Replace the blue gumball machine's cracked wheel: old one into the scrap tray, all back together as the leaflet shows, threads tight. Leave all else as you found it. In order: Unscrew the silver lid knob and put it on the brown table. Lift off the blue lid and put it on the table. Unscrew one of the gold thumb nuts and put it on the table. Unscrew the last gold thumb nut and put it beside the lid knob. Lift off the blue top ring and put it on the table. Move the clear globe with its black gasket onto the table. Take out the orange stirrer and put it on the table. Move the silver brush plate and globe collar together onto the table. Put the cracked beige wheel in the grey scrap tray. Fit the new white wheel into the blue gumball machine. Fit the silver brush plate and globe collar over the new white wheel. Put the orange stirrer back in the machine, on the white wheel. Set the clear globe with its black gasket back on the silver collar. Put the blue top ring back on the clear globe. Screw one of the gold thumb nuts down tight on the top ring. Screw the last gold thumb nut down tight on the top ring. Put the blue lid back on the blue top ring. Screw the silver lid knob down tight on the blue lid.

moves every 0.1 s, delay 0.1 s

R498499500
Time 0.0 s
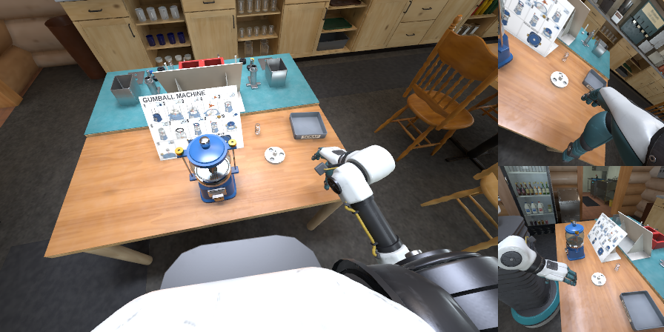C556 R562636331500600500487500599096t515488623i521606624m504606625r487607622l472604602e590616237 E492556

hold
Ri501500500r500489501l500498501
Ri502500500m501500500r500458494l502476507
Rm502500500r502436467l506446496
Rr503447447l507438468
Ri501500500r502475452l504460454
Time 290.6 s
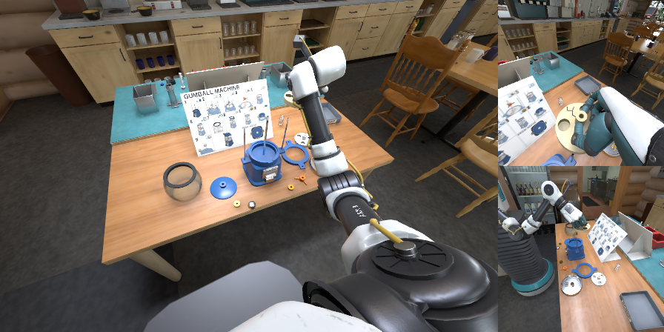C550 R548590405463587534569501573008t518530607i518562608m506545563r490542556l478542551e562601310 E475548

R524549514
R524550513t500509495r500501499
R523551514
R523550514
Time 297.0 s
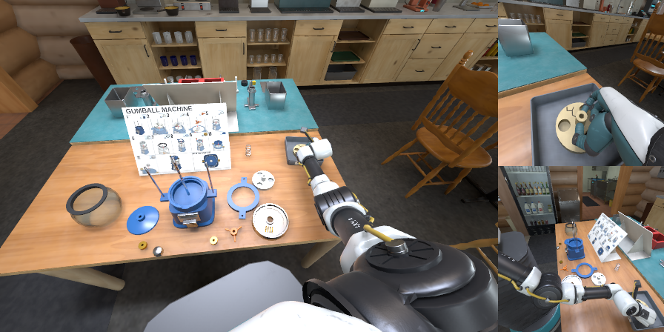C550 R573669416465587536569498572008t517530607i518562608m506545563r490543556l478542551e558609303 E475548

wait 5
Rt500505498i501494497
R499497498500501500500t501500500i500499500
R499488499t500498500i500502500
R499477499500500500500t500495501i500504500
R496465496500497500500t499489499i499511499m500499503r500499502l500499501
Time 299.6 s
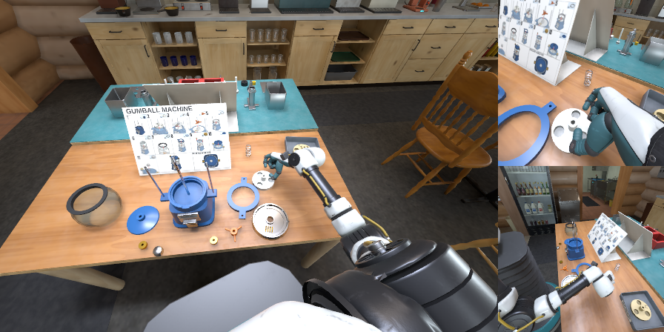C550 R523661372453587482464500593024t517520606i517574608m506544574r490540566l478539559e574618280 E475548

hold
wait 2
R500499500
hold
R499499500
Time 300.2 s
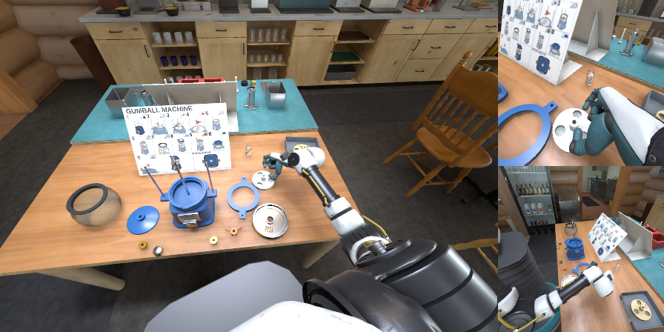C550 R522661372454587481464500593024t517520606i517574608m506544574r490540566l478539559e574618281 E475548

hold
hold
hold
R495505497
R492512496
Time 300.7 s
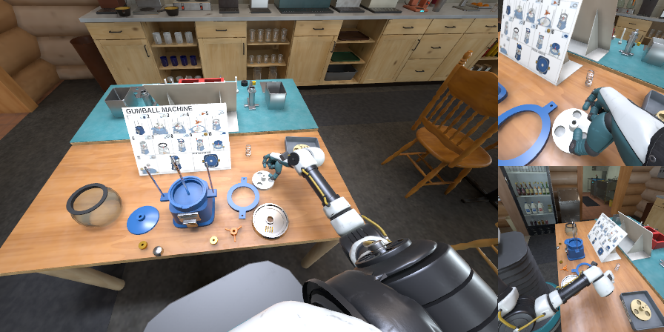C550 R522661373454587481464500593024t517520606i517574608m506544574r490540566l478539559e574618281 E475548

R491517496
R493516497
R495515498
R497513498
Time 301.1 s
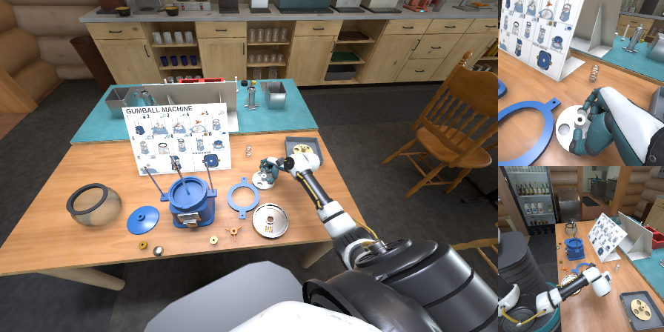C550 R519668371453586481464501593024t517520606i517574608m506544574r490540566l478539559e569620280 E475548

R499508499
hold
hold
hold
Rt501512500i501488500
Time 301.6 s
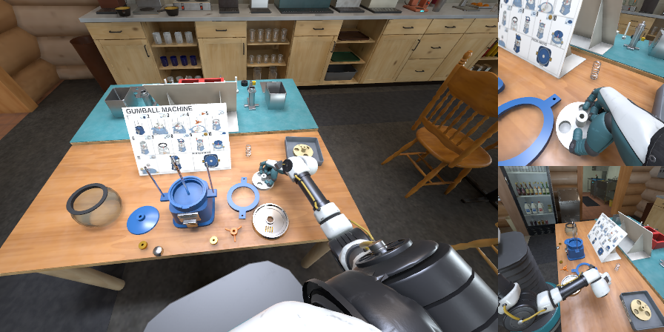C550 R519671371453587481464500593024t517520606i517574608m506544574r490540566l478539559e567621280 E475548

hold
Ri501489500
Rt500503500i500498500
Rt499495499i500498499m500500499
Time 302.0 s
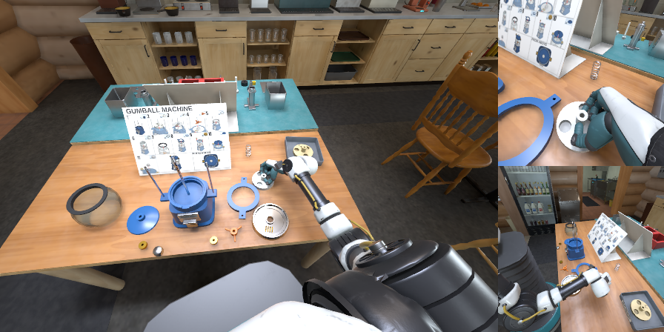C550 R519671371454587481464500593008t518530607i518563608m506544574r490540566l478539559e567621280 E475548

Rt500499498i501495497m500500497r500500498l501501498
Rt500504496i502491495r500500497
Rm500500497l501501497
R499498499500501500500t501509497i502491497m500500497r500500497
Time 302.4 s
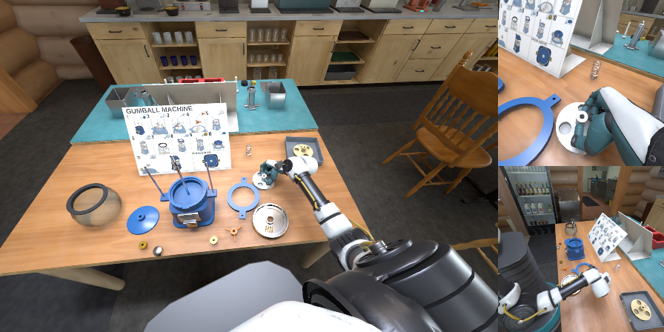C550 R519671371454587481464500593009t517529606i518561607m507544572r490540564l479540558e567621280 E475548

Ri502489496m500500497r500500497l500500498
R500495499m500500497l500500498
R500490499m500500497r500500497l500500498
R500481499
